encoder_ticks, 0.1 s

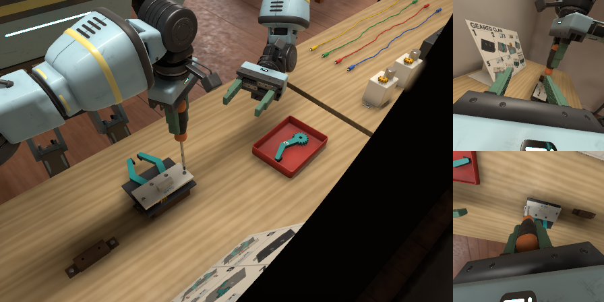R joints 116 -7 -82 91 -89 98 66, 373 123 211, 0 0 -100, 53 -85 0, 29. L joints -12 114 -13 122 -128 -57 15, 394 271 201, 42 -91 0, -91 -42 0, 66. Torso joints 418. Base. Camera 838 -115 688, -53 42 -74, 60 80 2
3367,1969,1115,3085,1030,3163,2799,29,1912,3340,1899,3434,588,1400,2216,66,418,0,0,2048

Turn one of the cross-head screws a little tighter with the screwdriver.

3366,1968,1114,3086,1030,3163,2799,0,1912,3340,1899,3434,588,1401,2215,66,418,0,0,2048
